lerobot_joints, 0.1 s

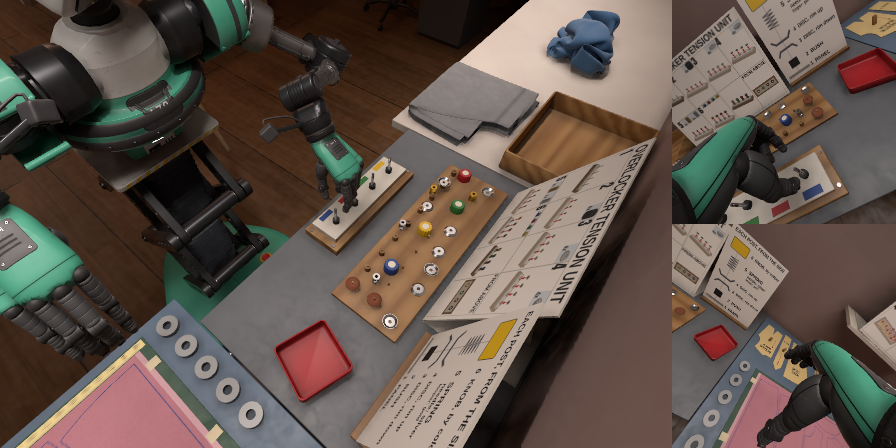R joints 88 75 -47 123 -101 93 -137, 452 -281 1122, 0 0 -100, 100 0 0, 96, tips 15 -12 123, 21 106 124, 4 106 125, -13 107 122, -28 104 102. L joints 42 47 -39 132 35 -90 57, 459 131 914, 0 -11 -99, -100 1 0, 24, tips 15 -21 126, 15 -75 127, 7 -44 74, -10 -40 66, -22 -39 59. Torso joints 229. Base. Camera 793 -237 1525, -39 43 -81, 76 65 -3
{"right_j1.pos": 88.5, "right_j2.pos": 75.3, "right_j3.pos": -47.2, "right_j4.pos": 122.8, "right_j5.pos": -100.5, "right_j6.pos": 93.4, "right_j7.pos": -137.0, "right_grip.pos": 100, "right_thumb_x.pos": 15.0, "right_thumb_y.pos": -12.0, "right_thumb_z.pos": 123.1, "right_index_x.pos": 21.1, "right_index_y.pos": 105.7, "right_index_z.pos": 124.2, "right_middle_x.pos": 4.0, "right_middle_y.pos": 106.2, "right_middle_z.pos": 125.3, "right_ring_x.pos": -12.5, "right_ring_y.pos": 106.7, "right_ring_z.pos": 121.6, "right_little_x.pos": -28.1, "right_little_y.pos": 104.4, "right_little_z.pos": 102.2, "left_j1.pos": 41.8, "left_j2.pos": 47.2, "left_j3.pos": -38.6, "left_j4.pos": 131.5, "left_j5.pos": 35.3, "left_j6.pos": -90.0, "left_j7.pos": 57.2, "left_grip.pos": 25, "left_thumb_x.pos": 14.7, "left_thumb_y.pos": -20.6, "left_thumb_z.pos": 125.6, "left_index_x.pos": 14.6, "left_index_y.pos": -75.2, "left_index_z.pos": 127.1, "left_middle_x.pos": 6.7, "left_middle_y.pos": -43.6, "left_middle_z.pos": 74.1, "left_ring_x.pos": -9.8, "left_ring_y.pos": -40.1, "left_ring_z.pos": 66.2, "left_little_x.pos": -21.6, "left_little_y.pos": -39.0, "left_little_z.pos": 59.2, "t1.pos": 229.0, "forward.pos": 0.0, "left.pos": 0.0, "turn_left.pos": 0.0}

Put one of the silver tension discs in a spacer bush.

{"right_j1.pos": 88.5, "right_j2.pos": 75.3, "right_j3.pos": -47.2, "right_j4.pos": 122.8, "right_j5.pos": -100.5, "right_j6.pos": 93.4, "right_j7.pos": -137.0, "right_grip.pos": 100, "right_thumb_x.pos": 14.9, "right_thumb_y.pos": -11.9, "right_thumb_z.pos": 123.1, "right_index_x.pos": 21.1, "right_index_y.pos": 105.6, "right_index_z.pos": 124.3, "right_middle_x.pos": 3.9, "right_middle_y.pos": 106.2, "right_middle_z.pos": 125.3, "right_ring_x.pos": -12.6, "right_ring_y.pos": 106.7, "right_ring_z.pos": 121.6, "right_little_x.pos": -28.2, "right_little_y.pos": 104.3, "right_little_z.pos": 102.2, "left_j1.pos": 41.8, "left_j2.pos": 47.2, "left_j3.pos": -38.6, "left_j4.pos": 131.5, "left_j5.pos": 35.2, "left_j6.pos": -90.0, "left_j7.pos": 57.2, "left_grip.pos": 68, "left_thumb_x.pos": 14.7, "left_thumb_y.pos": 11.4, "left_thumb_z.pos": 123.6, "left_index_x.pos": 14.6, "left_index_y.pos": -105.2, "left_index_z.pos": 124.1, "left_middle_x.pos": 6.6, "left_middle_y.pos": -43.7, "left_middle_z.pos": 73.7, "left_ring_x.pos": -9.8, "left_ring_y.pos": -40.1, "left_ring_z.pos": 66.2, "left_little_x.pos": -21.4, "left_little_y.pos": -38.9, "left_little_z.pos": 59.2, "t1.pos": 229.0, "forward.pos": 0.0, "left.pos": 0.1, "turn_left.pos": 0.0}
